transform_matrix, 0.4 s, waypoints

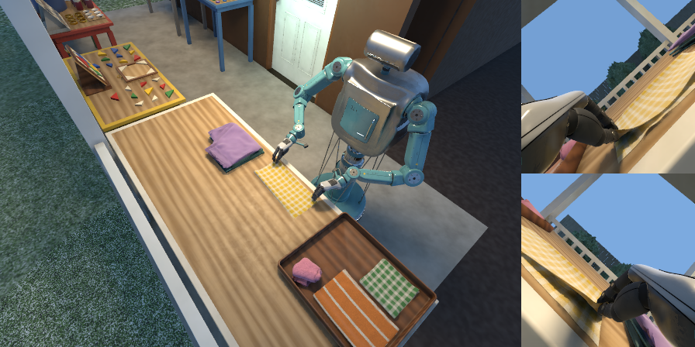R 536 -170 836, 60 9 -79, 78 12 61, 0, tips 14 39 125, 23 49 125, 4 48 125. L 534 140 836, 60 -9 -79, -79 12 -61, 0, tips 15 -39 125, 21 -49 125, 4 -48 126. Base. Camera 1263 577 1970, -41 -49 -77, -80 60 4
right matrix: -0.148 0.783 0.604 0.536 0.989 0.117 0.091 -0.170 0.001 0.611 -0.792 0.836; gripper: 0.000; thumb: 0.014 0.039 0.125; index: 0.023 0.049 0.125; middle: 0.004 0.048 0.125
left matrix: -0.147 -0.785 0.601 0.534 -0.989 0.117 -0.090 0.140 0.001 -0.608 -0.794 0.836; gripper: 0.000; thumb: 0.015 -0.039 0.125; index: 0.021 -0.049 0.125; middle: 0.004 -0.048 0.126
base: 0.000 0.000 0.000

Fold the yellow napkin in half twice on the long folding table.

right matrix: -0.148 0.783 0.604 0.526 0.989 0.117 0.091 -0.172 0.001 0.611 -0.792 0.830; thumb: 0.017 0.057 0.118; index: 0.020 0.038 0.120; middle: 0.004 0.044 0.123
left matrix: -0.147 -0.780 0.608 0.533 -0.989 0.117 -0.090 0.140 -0.001 -0.615 -0.789 0.830; thumb: 0.017 -0.058 0.119; index: 0.019 -0.038 0.120; middle: 0.005 -0.041 0.122
